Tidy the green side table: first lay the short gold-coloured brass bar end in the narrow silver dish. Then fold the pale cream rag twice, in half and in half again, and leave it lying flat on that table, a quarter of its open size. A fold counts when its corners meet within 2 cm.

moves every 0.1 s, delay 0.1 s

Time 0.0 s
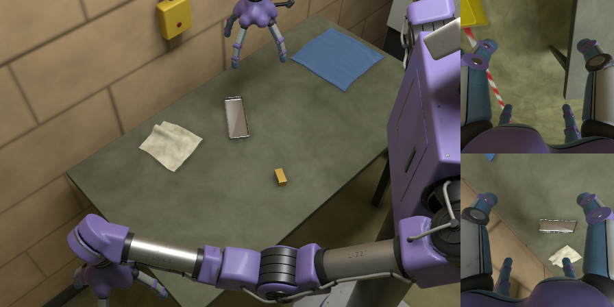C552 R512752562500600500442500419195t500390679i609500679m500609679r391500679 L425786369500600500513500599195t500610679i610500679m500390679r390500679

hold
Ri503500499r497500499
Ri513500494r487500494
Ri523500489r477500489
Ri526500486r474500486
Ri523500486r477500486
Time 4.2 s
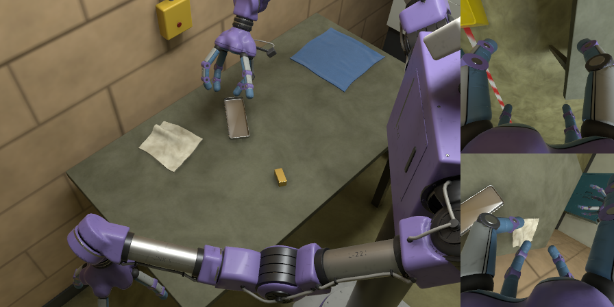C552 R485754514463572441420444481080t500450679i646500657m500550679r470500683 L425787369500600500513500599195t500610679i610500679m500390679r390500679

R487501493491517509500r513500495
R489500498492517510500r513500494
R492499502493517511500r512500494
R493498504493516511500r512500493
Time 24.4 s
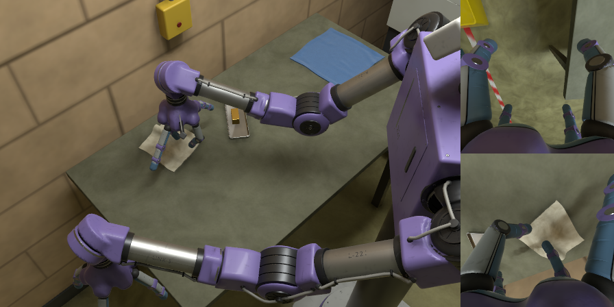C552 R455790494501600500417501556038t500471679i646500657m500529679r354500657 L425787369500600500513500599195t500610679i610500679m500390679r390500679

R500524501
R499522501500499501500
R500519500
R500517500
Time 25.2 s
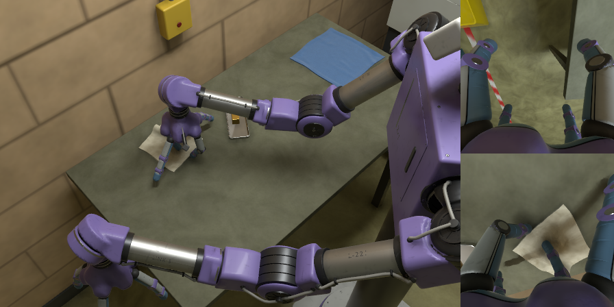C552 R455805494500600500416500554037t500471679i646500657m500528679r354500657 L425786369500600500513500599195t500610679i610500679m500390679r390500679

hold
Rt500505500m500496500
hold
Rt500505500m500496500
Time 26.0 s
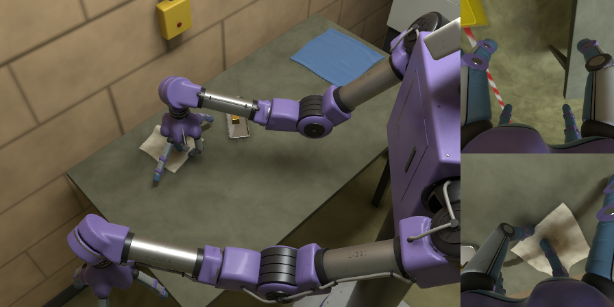C552 R455805494499600500416499554019t500481679i646500657m500519679r354500657 L425786369500600500513500599195t500610679i610500679m500390679r390500679

Rt500505500m500495500
Rt500505500m500496501
R501503500t500505500m500496501
Rt500506500m500496501
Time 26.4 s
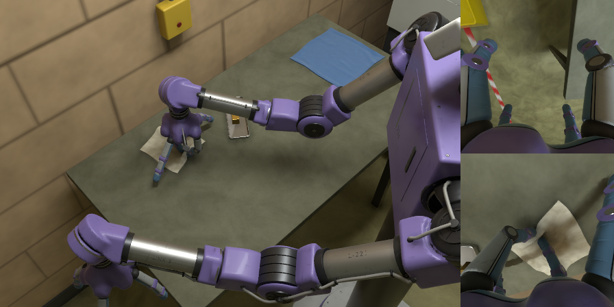C552 R455805494499600500416499554006t500487679i646500657m500512678r354500657 L425786369500600500513500599195t500610679i610500679m500390679r390500679

Rt500506500m500496501
Rt500506499m500496500
Rt500508499m500501500
Rt500508496i499500501m500492496r501500501
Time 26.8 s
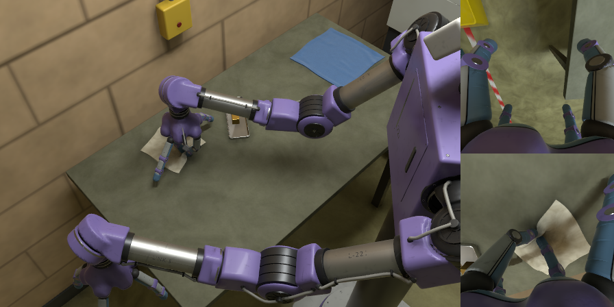C552 R455804494499600500416499554002t500489681i646500657m500511679r354500657 L425786369500600500513500599195t500610679i610500679m500390679r390500679

R500503500t500517490i495500504m500480488r503500503
R500503500t500523483i493500506m500468478r506500505
Rt500526482i492500506m500466476r508500506
Ri492500506r508500506
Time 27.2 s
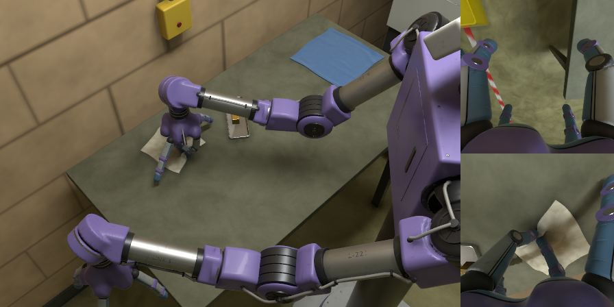C552 R455805494499600500416499554000t500490680i640500663m500510679r359500661 L425786369500600500513500599195t500610679i610500679m500390679r390500679

Ri492500506r508500506
Ri492500505r508500505
Ri492500505r508500505
Ri492500505r508500505
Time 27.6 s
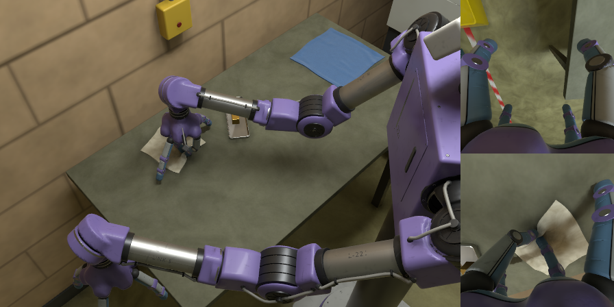C552 R455805494499600500416499554000t500490680i630500669m500510678r369500668 L425786369500600500513500599195t500610679i610500679m500390679r390500679

Ri492500505r507500504
R503501498i491500505r506500504
R508499494i492500504r506500504
R513498491i494500503r506500503
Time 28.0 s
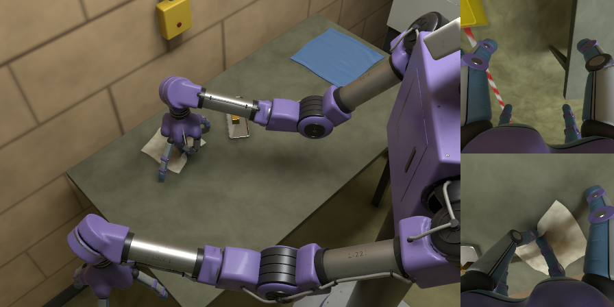C552 R457804493499600500416499554000t500490680i620500675m500510679r377500673 L425787369500600500513500599195t500610679i610500679m500390679r390500679

R516498488i495500502r507500504
R517499488r507500503
R516500489500500499500
R512500491
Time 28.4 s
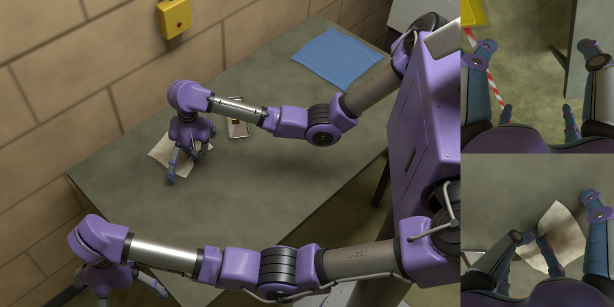C552 R463804488499600500416499554000t500490680i616500677m500509679r384500676 L425786369500600500513500599195t500610679i610500679m500390679r390500679

R508499493
R505500496
R503500498
R502500498
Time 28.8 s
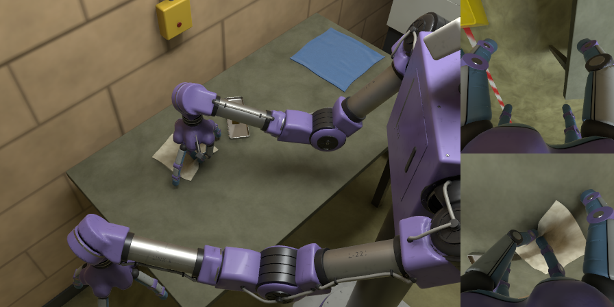C552 R466804487500600500416500554000t500490680i615500677m500509679r385500677 L425786369500600500513500599195t500610679i610500679m500390679r390500679

hold
hold
hold
R499492501500503500500
R496483503500505500500
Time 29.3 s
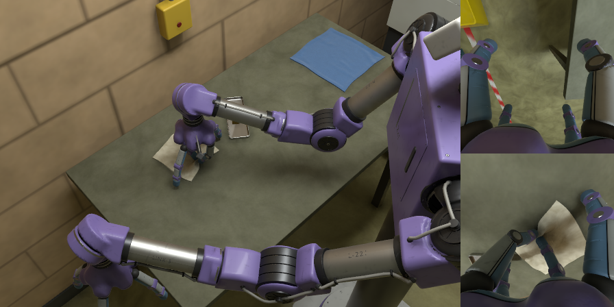C552 R466803486500600500416500555000t500490680i615500677m500509679r385500677 L425787369500600500513500599195t500610679i610500679m500390679r390500679

R491475507501505499500
R486473511500504499500
R479478516
R475486520m500468477
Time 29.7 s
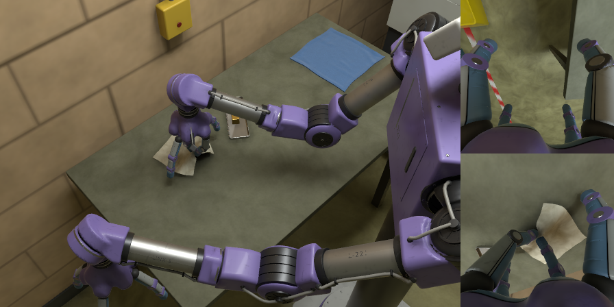C552 R462793489500600500420500560000t500490680i615500677m500509679r385500677 L425787369500600500513500599195t500610679i610500679m500390679r390500679

R474499520
R476510519
R480517516
R484518512
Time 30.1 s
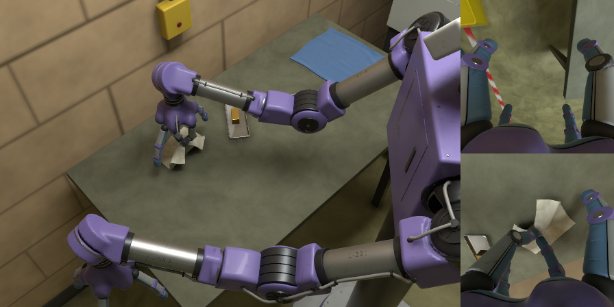C552 R450795498502600500420502560000t500490680i615500677m500509679r385500677 L425787369500600500513500599195t500610679i610500679m500390679r390500679

R489516509
R492514506
R496509503
hold
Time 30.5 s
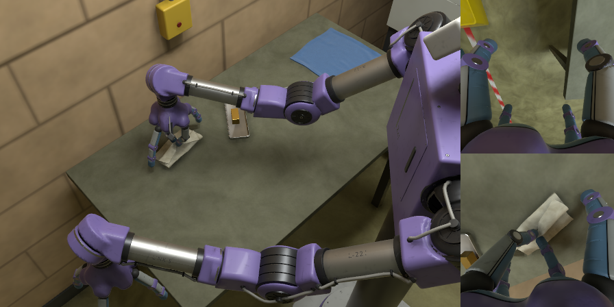C552 R447801501501600500420501560000t500490680i615500677m500509678r385500677 L425787369500600500513500599195t500610679i610500679m500390679r390500679

hold
hold
Rt500522485i503500499m500472480r497500499
Rt500508492i514500493m500488490r487500494
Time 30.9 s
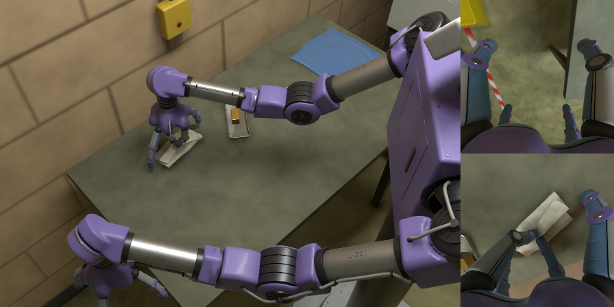C552 R447801501501600500420500560000t500490680i615500677m500509679r385500677 L425787369500600500513500599195t500610679i610500679m500390679r390500679

Rt500488500i522500487m500508498r478500488
Rt500487499i522500487m500515501r478500487
Rt500485500i518500487m500518502r484500489
Rt500492500i512500491m500513503r488500491
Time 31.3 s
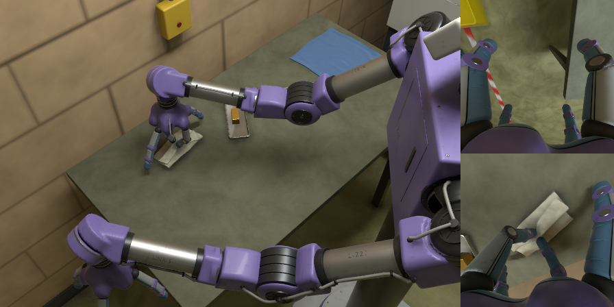C552 R447801501501600500420500560018t500479679i637500665m500517677r363500665 L425786369500600500513500599195t500610679i610500679m500390679r390500679

Rt500498500m500505501
hold
Rm500499500
hold
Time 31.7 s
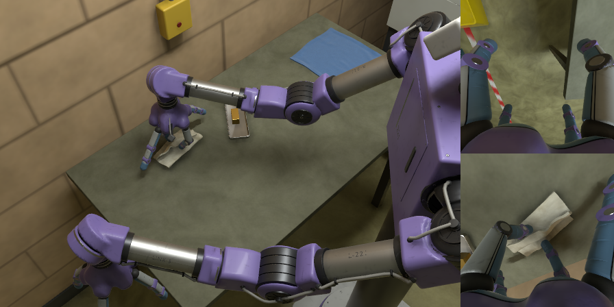C552 R447801501501600500420500560031t500475679i646500657m500526679r355500658 L425787369500600500513500599195t500610679i610500679m500390679r390500679

hold
hold
hold
hold
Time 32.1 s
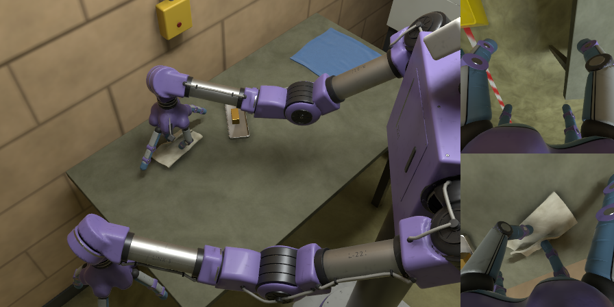C552 R447801501501600500420500560030t500475679i646500657m500525679r354500657 L425787369500600500513500599195t500610679i610500679m500390679r390500679

hold
R497491502
R494482504500501500500
R491474505500504500500
R491473504500509500500
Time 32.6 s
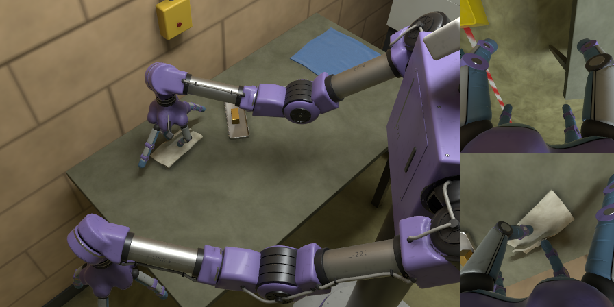C552 R445796502500600500421500561030t500475679i646500657m500525679r354500657 L425787369500600500513500599195t500610679i610500679m500390679r390500679

R493480500500517500500
R495490495501523500500
R497498492500526500500
R497500491500528500500
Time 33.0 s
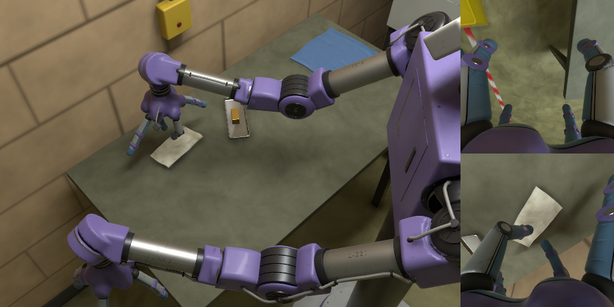C552 R442789501500600500440500580030t500475679i646500657m500525679r354500657 L425787369500600500513500599195t500610679i610500679m500390679r390500679

R497500492500528500500
R497500491500527500500
R497500491500527500500
R497501492500528500500
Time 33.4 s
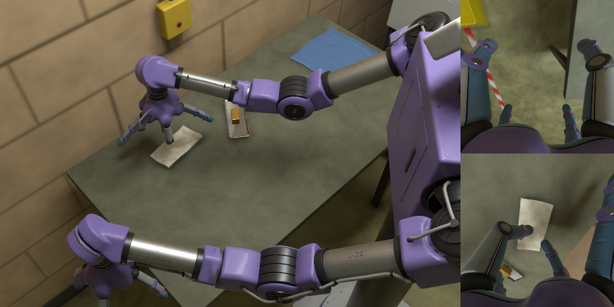C552 R441789498500600500477500597030t500475679i646500657m500525679r354500657 L425787369500600500513500599195t500610679i610500679m500390679r390500679

R497500492500528501500
R498500492500527501500
R498500492500525500500
R498501493500523500500
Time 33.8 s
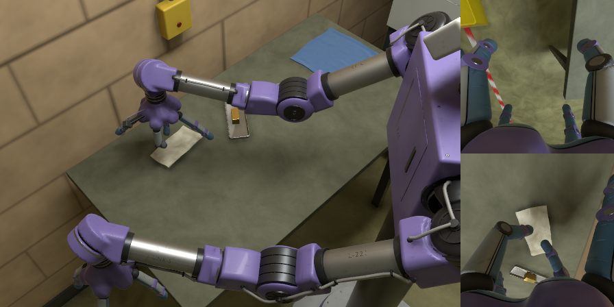C552 R440789494500600500517500599030t500475679i646500657m500525679r354500657 L425786369500600500513500599195t500610679i610500679m500390679r390500679

R498500493500520500500
R498500494500518500500
R498500495500515500500
R499500496500512500500
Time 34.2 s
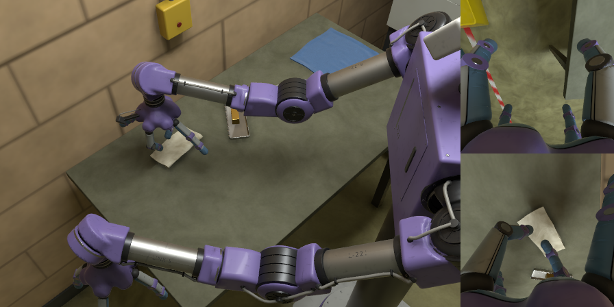C552 R439789491500600500545500589030t500475679i646500657m500525679r354500657 L425787369500600500513500599195t500610679i610500679m500390679r390500679

R499499497500509500500
R499499498500506500500
R499500499500504500500
hold
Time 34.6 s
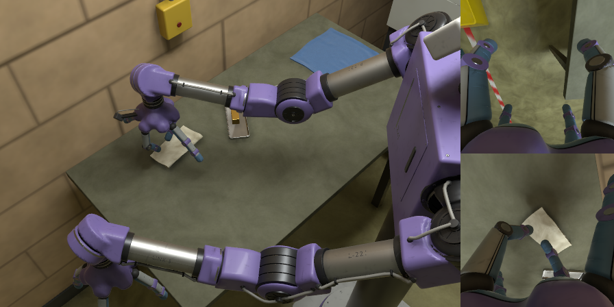C552 R439789490500600500555500583030t500475679i646500657m500525679r354500657 L425787369500600500513500599195t500610679i610500679m500390679r390500679

R500500500500501500500
hold
hold
R500510501500502500500
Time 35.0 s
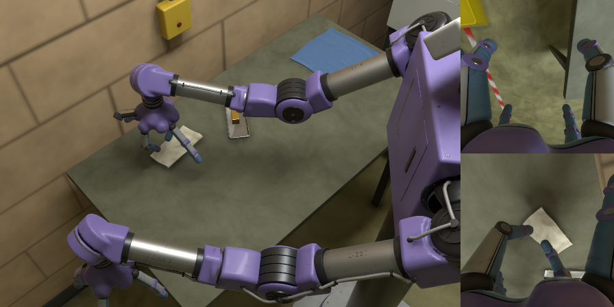C552 R439789490500600500557500582030t500475679i646500657m500525679r354500657 L425787369500600500513500599195t500610679i610500679m500390679r390500679

R500520501500504500500t500504498i499500501m500495498r501500501
R500524501500504501500t500502500i499500500m500498500r499500500
R500521501500504501500t500504498i499500501m500495497r502500502
R500519501t500507497i495500504m500490495r507500506
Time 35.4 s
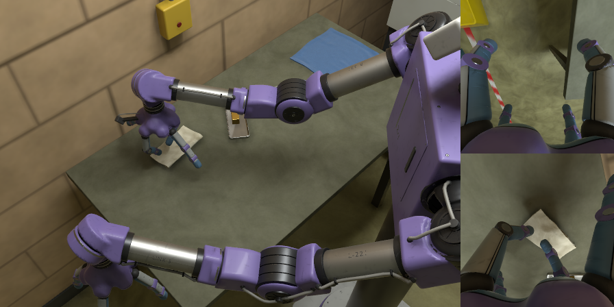C552 R439797491500600500561500579025t500478678i645500659m500522678r353500657 L425787369500600500513500599195t500610679i610500679m500390679r390500679

R500517501t500501500i502500498m500499500r501500501
R500512500t500502499i500500499m500496499r499500499
R500509500500501501500t500504498i494500505m500494497r501500500
Rt500497502i503500498m500505503r496500496
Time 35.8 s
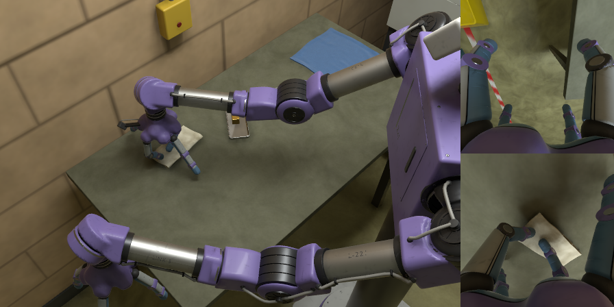C552 R439803491500600500562500578017t500481677i643500660m500518676r357500661 L425786369500600500513500599195t500610679i610500679m500390679r390500679

R500502500
Rt500494503
hold
Rt500497501i502500498
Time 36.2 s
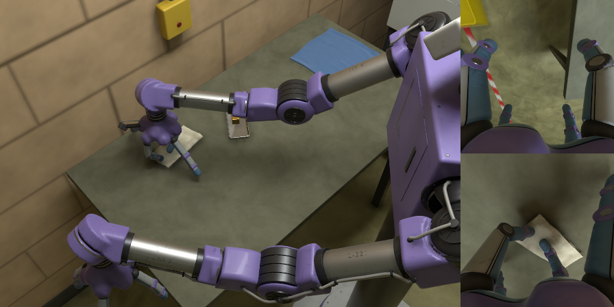C552 R438804491499600500563500578022t500479678i644500659m500521678r354500658 L425787369500600500513500599195t500610679i610500679m500390679r390500679

R500501500t500503501m500497501
R500502500
R500502500t500504501m500496501
R501503500t500505500m500495500
Rt500505500m500495500
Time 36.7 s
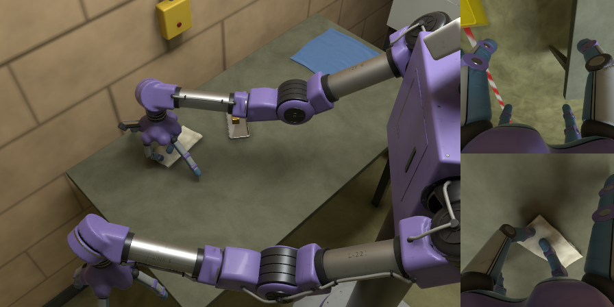C552 R438804491499600500563500578015t500483679i644500660m500517679r354500658 L425786369500600500513500599195t500610679i610500679m500390679r390500679

Rt500505500m500495500
Rt500505500m500495500
Rt500505500m500494500
R500504500t500505500m500494500
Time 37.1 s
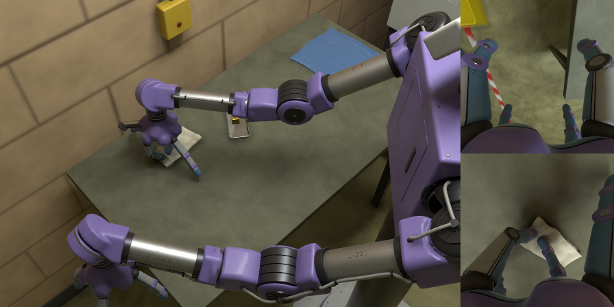C552 R438804491499600500563501578004t500489679i644500660m500512679r354500658 L425786369500600500513500599195t500610679i610500679m500390679r390500679

Rt500506499m500498499
R501504500t500510495i501500499m500486492r502500502
Rt500519488i497500502m500473482r506500505
Rt500525483i493500505m500463474r508500506
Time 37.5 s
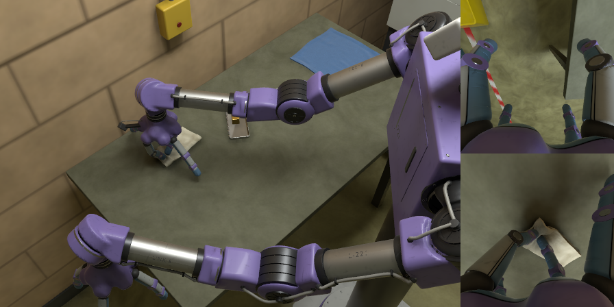C552 R438804491499600500563501578001t500491680i642500661m500512680r356500659 L425786369500600500513500599195t500610679i610500679m500390679r390500679

R501503500i492500506r508500506
Rt500524484i494500504r508500506
Ri498500502r508500505
R501503500i499500500r508500505
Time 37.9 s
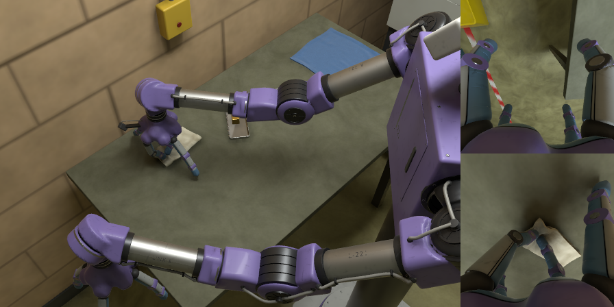C552 R438804491499600500563500578000t500491680i629500671m500510680r365500666 L425786369500600500513500599195t500610679i610500679m500390679r390500679

Rr508500505
Rr508500505
Ri494500503r507500504
Ri492500504r508500504
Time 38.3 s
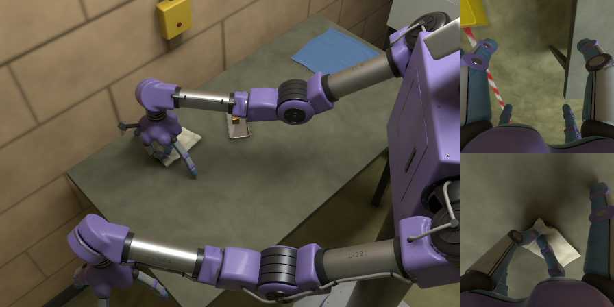C552 R438804491499600500563500578000t500491680i629500671m500510680r374500671 L425786369500600500513500599195t500610679i610500679m500390679r390500679

Ri492500505r507500504
Ri493500503r506500503
Ri495500502r505500503
Ri497500501
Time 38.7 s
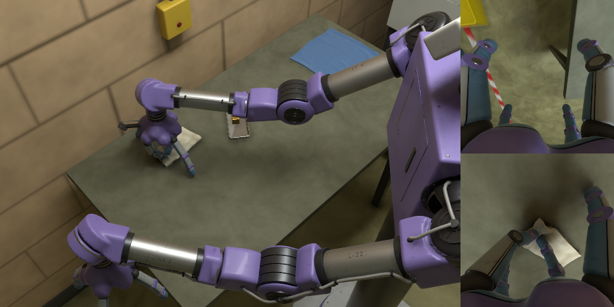C552 R438804491499600500563500578000t500491680i619500676m500510680r382500676 L425786369500600500513500599195t500610679i610500679m500390679r390500679

Ri498500501
R500499500
R501493501500499499500
R502487502500498499500
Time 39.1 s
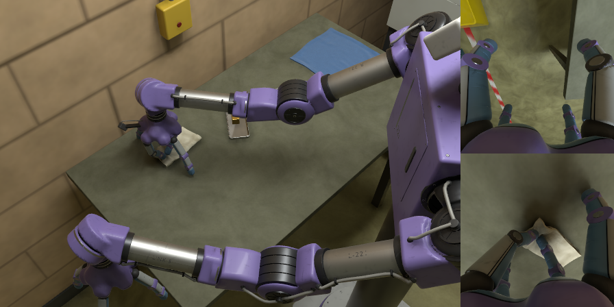C552 R438803491499600500563500578000t500491680i616500677m500510680r384500677 L425787369500600500513500599195t500610679i610500679m500390679r390500679

R504478505
R507473508500499499500
R511473514499499500500
R514478520498499502500
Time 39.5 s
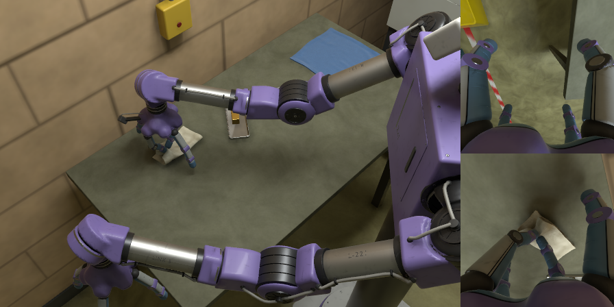C552 R441792494499600500561500580000t500491680i616500677m500510680r384500677 L425787369500600500513500599195t500610679i610500679m500390679r390500679

R517493524499500501500
R517507523500500499500
R514516519501500497500
R511517514
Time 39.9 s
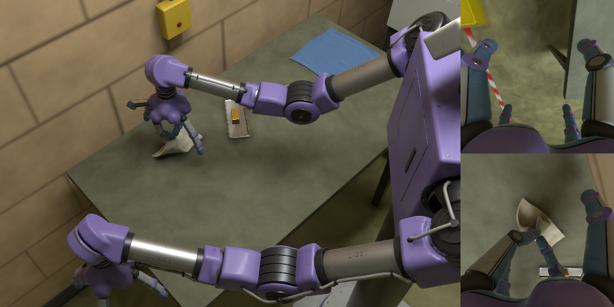C552 R447792503499600499560501580000t500491680i616500677m500510680r384500677 L425787369500600500513500599195t500610679i610500679m500390679r390500679

R508516510
R506513507500500499500
R503508504
hold
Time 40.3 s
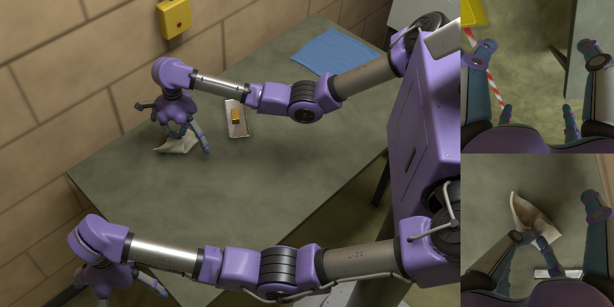C552 R451798506501600500560500580000t500491680i616500677m500510680r384500677 L425787369500600500513500599195t500610679i610500679m500390679r390500679

hold
hold
hold
hold
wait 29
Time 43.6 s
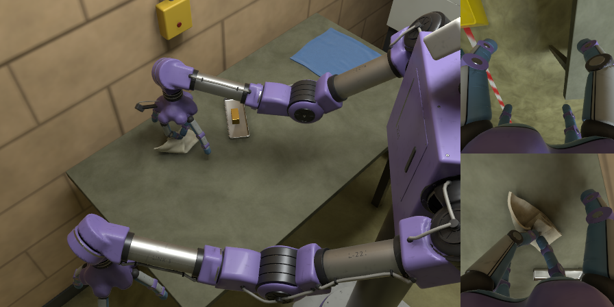C552 R451799507501600500560500580000t500491680i616500677m500510680r384500677 L425787369500600500513500599195t500610679i610500679m500390679r390500679

hold
hold
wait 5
R496495494
R491490488500500501500
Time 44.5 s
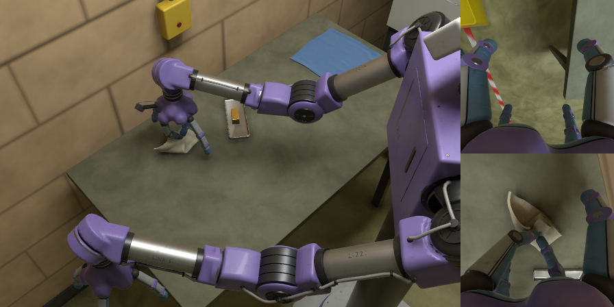C552 R449797505501600500560500580000t500491680i616500677m500510680r384500677 L425786369500600500513500599195t500610679i610500679m500390679r390500679

R486490482
R484494479
R482500478
R483507479
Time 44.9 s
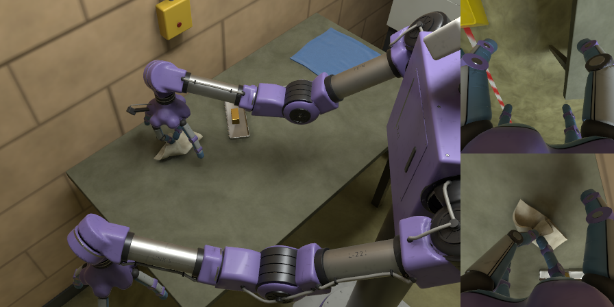C552 R444795498500600500560500580000t500491680i616500677m500510680r384500677 L425787369500600500513500599195t500610679i610500679m500390679r390500679

R486512483
R489513485
R492512489501500501500
R494511493
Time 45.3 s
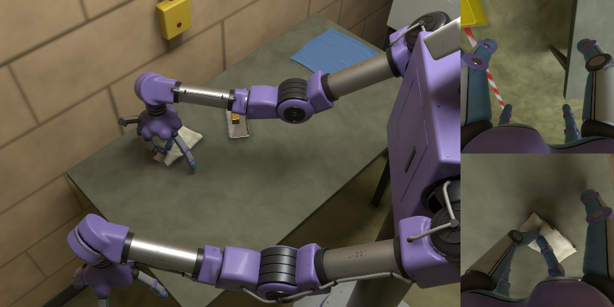C552 R439801491501600500560499580000t500491680i616500677m500510680r384500677 L425786369500600500513500599195t500610679i610500679m500390679r390500679

R497507496
hold
hold
hold
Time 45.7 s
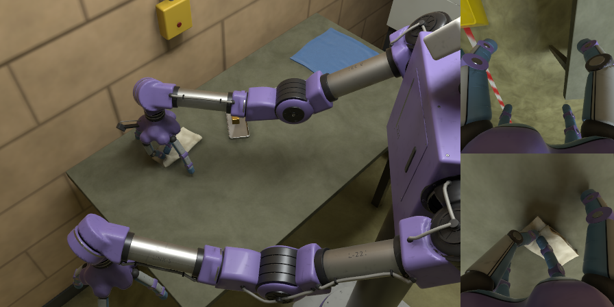C552 R438802490500600501560499580000t500491680i616500677m500510680r384500677 L425786369500600500513500599195t500610679i610500679m500390679r390500679

hold
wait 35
R500495501
R500490501
R500489501
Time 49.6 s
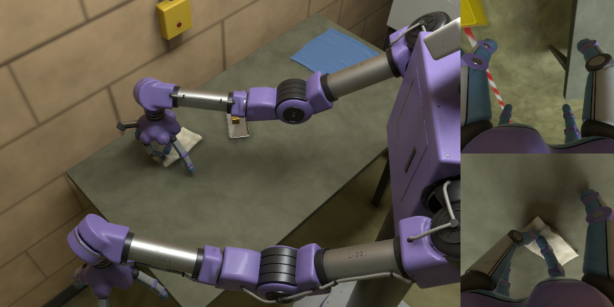C552 R438801491500600501560500580000t500491680i616500677m500510680r384500677 L425787369500600500513500599195t500610679i610500679m500390679r390500679

R501491501
R501495501
R500498500
hold
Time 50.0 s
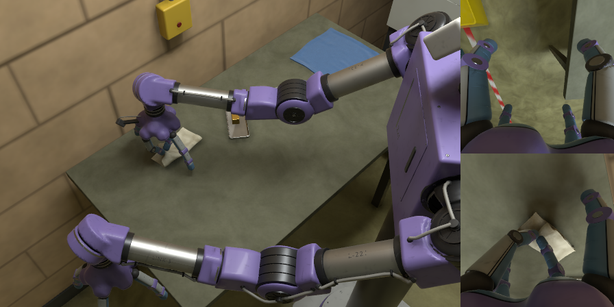C552 R438798491500600501560500580000t500491680i616500677m500510680r384500677 L425786369500600500513500599195t500610679i610500679m500390679r390500679

hold
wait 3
Rt500522485i502500499m500468477r498500499
Rt500509491i513500493m500484487r487500493
Rt500493497i524500485m500504496r476500485
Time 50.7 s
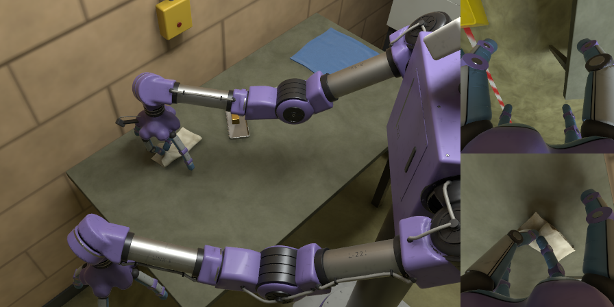C552 R438798491500600501560500580000t500490680i619500676m500510680r382500676 L425787369500600500513500599195t500610679i610500679m500390679r390500679

Rt500487499i522500486m500512499r478500486
Rt500486501i516500489m500514501r484500489
Ri510500492r491500493
Rt500497501i507500495m500505502r493500495
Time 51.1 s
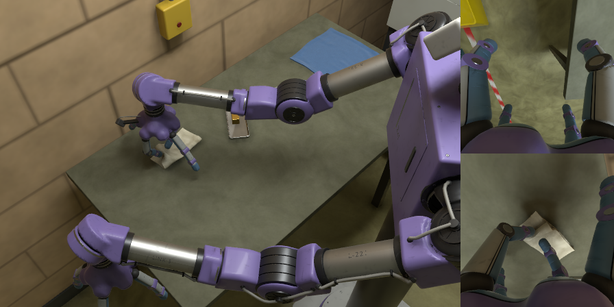C552 R438798491500600501560500580028t500476679i643500660m500523679r358500661 L425787369500600500513500599195t500610679i610500679m500390679r390500679

Rt500501500m500501500r495500496
Rm500499500
R500498500
R500497500r498500498
